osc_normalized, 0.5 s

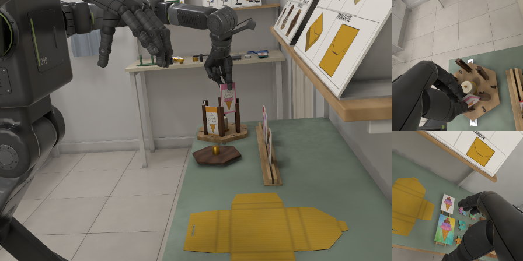R 360 -331 1162, 0 0 -100, 97 -26 0, 96, tips 15 -12 123, 21 106 124, 4 106 125, -13 107 122, -28 104 102. L 497 338 958, 16 -16 -97, 41 -89 21, 0, tips 15 -35 126, 21 -48 121, 4 -48 118, -9 -38 59, -21 -38 54. Camera 522 -1020 1259, -10 95 -31, 99 7 -9

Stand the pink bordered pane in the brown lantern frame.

[0.000, 0.000, 0.000, 0.000, 0.000, 0.000, -1.00, 0.000, 0.000, 0.000, 0.000, 0.000, 0.000, 0.000, 0.000, 0.000, 0.000, 0.000, 0.000, 0.000, 0.000, 0.000, 0.010, 0.007, -0.220, 0.000, 0.000, 0.000, 1.00, 0.000, 0.000, 0.000, 0.000, 0.000, 0.000, 0.000, 0.000, 0.000, 0.000, 0.000, 0.000, 0.000, 0.000, 0.000]
